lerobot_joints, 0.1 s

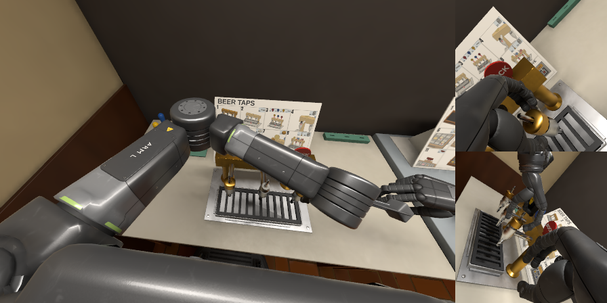R joints 108 114 -111 112 142 -72 -83, 251 -387 221, 14 38 -91, 31 86 40, 26, tips 15 26 124, 24 67 126, 7 68 126, -10 40 66, -21 39 60. L joints 85 -16 -91 106 48 -103 104, 281 -196 198, 0 0 -100, -98 21 0, 46, tips 15 -16 125, 24 -78 125, 7 -77 126, -10 -40 66, -21 -39 60. Torso joints 319. Base. Head 7 52. Camera 75 4 623, 60 8 -80, 12 -99 -1
{"right_j1.pos": 107.7, "right_j2.pos": 114.4, "right_j3.pos": -111.2, "right_j4.pos": 112.3, "right_j5.pos": 141.5, "right_j6.pos": -71.6, "right_j7.pos": -83.0, "right_grip.pos": 27, "right_thumb_x.pos": 15.1, "right_thumb_y.pos": 26.1, "right_thumb_z.pos": 124.2, "right_index_x.pos": 23.7, "right_index_y.pos": 67.0, "right_index_z.pos": 125.6, "right_middle_x.pos": 6.6, "right_middle_y.pos": 67.7, "right_middle_z.pos": 125.6, "right_ring_x.pos": -10.3, "right_ring_y.pos": 40.2, "right_ring_z.pos": 65.7, "right_little_x.pos": -21.1, "right_little_y.pos": 39.0, "right_little_z.pos": 59.6, "left_j1.pos": 84.5, "left_j2.pos": -16.1, "left_j3.pos": -91.1, "left_j4.pos": 105.5, "left_j5.pos": 48.1, "left_j6.pos": -103.3, "left_j7.pos": 104.4, "left_grip.pos": 48, "left_thumb_x.pos": 15.2, "left_thumb_y.pos": -16.1, "left_thumb_z.pos": 124.6, "left_index_x.pos": 23.9, "left_index_y.pos": -77.7, "left_index_z.pos": 125.3, "left_middle_x.pos": 6.7, "left_middle_y.pos": -77.0, "left_middle_z.pos": 125.7, "left_ring_x.pos": -9.8, "left_ring_y.pos": -39.9, "left_ring_z.pos": 65.9, "left_little_x.pos": -21.3, "left_little_y.pos": -39.1, "left_little_z.pos": 59.5, "t1.pos": 319.4, "forward.pos": 0.0, "left.pos": 0.0, "turn_left.pos": 0.0, "pan.pos": 6.8, "tilt.pos": 51.7}

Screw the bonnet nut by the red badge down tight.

{"right_j1.pos": 107.7, "right_j2.pos": 114.4, "right_j3.pos": -111.2, "right_j4.pos": 112.3, "right_j5.pos": 141.6, "right_j6.pos": -71.6, "right_j7.pos": -83.1, "right_grip.pos": 27, "right_thumb_x.pos": 15.0, "right_thumb_y.pos": 25.3, "right_thumb_z.pos": 124.2, "right_index_x.pos": 23.7, "right_index_y.pos": 66.4, "right_index_z.pos": 125.6, "right_middle_x.pos": 6.6, "right_middle_y.pos": 67.8, "right_middle_z.pos": 125.6, "right_ring_x.pos": -10.3, "right_ring_y.pos": 40.1, "right_ring_z.pos": 65.6, "right_little_x.pos": -20.9, "right_little_y.pos": 38.9, "right_little_z.pos": 59.6, "left_j1.pos": 84.6, "left_j2.pos": -16.2, "left_j3.pos": -91.1, "left_j4.pos": 105.3, "left_j5.pos": 48.3, "left_j6.pos": -103.4, "left_j7.pos": 104.2, "left_grip.pos": 43, "left_thumb_x.pos": 15.2, "left_thumb_y.pos": -20.1, "left_thumb_z.pos": 124.6, "left_index_x.pos": 23.9, "left_index_y.pos": -74.7, "left_index_z.pos": 125.3, "left_middle_x.pos": 6.7, "left_middle_y.pos": -73.0, "left_middle_z.pos": 125.7, "left_ring_x.pos": -9.8, "left_ring_y.pos": -39.8, "left_ring_z.pos": 65.8, "left_little_x.pos": -21.1, "left_little_y.pos": -39.2, "left_little_z.pos": 59.6, "t1.pos": 319.5, "forward.pos": 0.0, "left.pos": 0.0, "turn_left.pos": 0.0, "pan.pos": 6.7, "tilt.pos": 51.7}
